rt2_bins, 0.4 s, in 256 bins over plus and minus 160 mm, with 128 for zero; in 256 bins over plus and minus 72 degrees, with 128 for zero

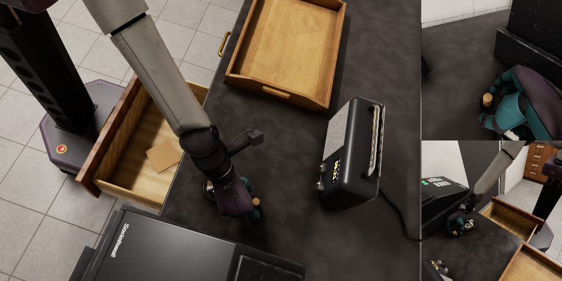R 756 -315 914, 44 27 -86, 52 -86 0, 27, tips 15 17 124, 15 74 125, 6 44 74, -10 40 65, -21 39 59. Camera 644 -520 1604, -4 42 -91, 95 31 10

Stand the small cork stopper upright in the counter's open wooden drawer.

0 128 128 128 128 128 128 205 128 133 128 128 119 129 128 128 128 128 127 128 127 128 129
